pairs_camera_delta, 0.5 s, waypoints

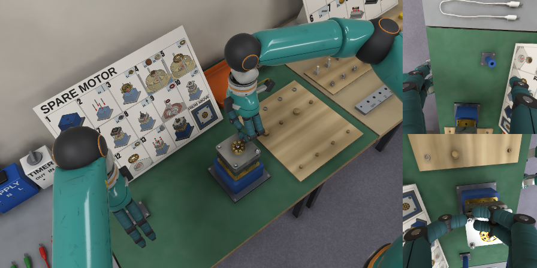R 101 -5 782, 9 64 76, 53 62 -58, 7, tips 0 -12 129, 12 11 130, -12 12 131. L -149 155 652, 11 56 82, -56 -65 52, 126, tips 0 76 146, 12 -74 147, -12 -74 147. Base. Camera 778, -11 -56 -82

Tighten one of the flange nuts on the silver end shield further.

R: position x=+22 y=+17 z=-48 rotation rx=+6.2 ry=+15.6 rz=+26.1 grip=+2 thumb thumb_x=+0 thumb_y=-1 thumb_z=+1 index index_x=+0 index_y=+2 index_z=+0 middle middle_x=+0 middle_y=+0 middle_z=+0 | L: position x=+0 y=+0 z=+0 grip=-1 thumb thumb_x=+0 thumb_y=+0 thumb_z=+0 index index_x=+0 index_y=+0 index_z=+0 middle middle_x=+0 middle_y=+0 middle_z=+0
